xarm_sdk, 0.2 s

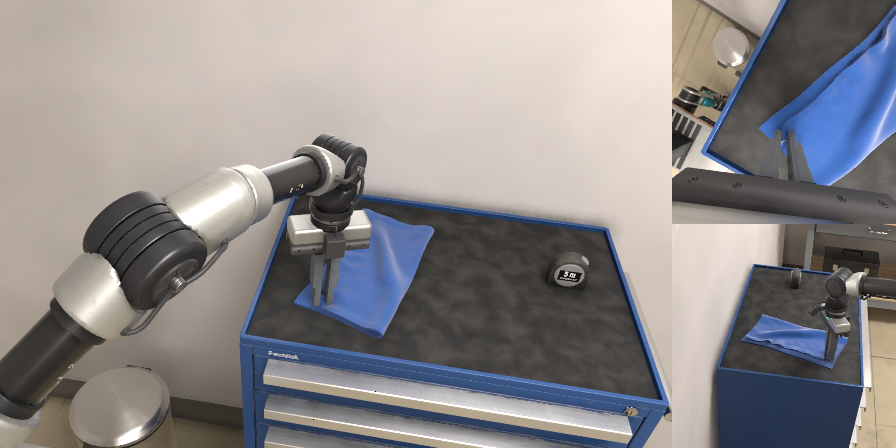R 378 493 979, -3 -1 -100, 92 40 -3, 11. Camera 473 -273 1721, -8 79 -60, 99 15 6
arm.set_servo_cartesian([377.9, 492.6, 979.0, -178.2, 0.1, 113.3])
arm.set_gripper_position(75)

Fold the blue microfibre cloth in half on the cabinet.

arm.set_servo_cartesian([383.3, 494.2, 978.0, -178.2, 0.1, 113.8])
arm.set_gripper_position(48)
